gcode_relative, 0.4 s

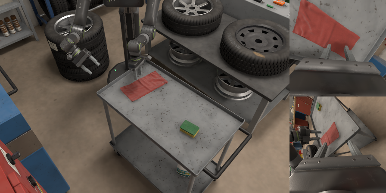R 641 -140 948, 30 73 -62, 26 -68 -68, 70. L 645 134 895, 15 6 -99, 90 -42 11, 44. Camera 1772 280 2001, -65 -6 -76, -6 100 -3

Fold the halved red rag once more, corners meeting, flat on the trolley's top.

T1 G91 G1 X-0.1 Y-0.3 Z0.1
T2 G91 G1 X36.2 Y-35.6 Z9.0 A5.5 B1.4 C-13.9 S37.8
